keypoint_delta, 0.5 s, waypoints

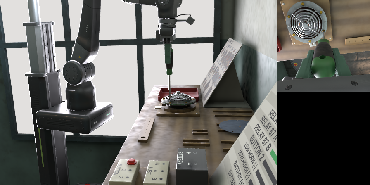R 109 156 1191, 0 100 0, -20 0 -98, 31. Base. Camera 378, -1 23 97, 100 4 0

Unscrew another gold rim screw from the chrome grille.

R503503500494501491503501510 B500500500
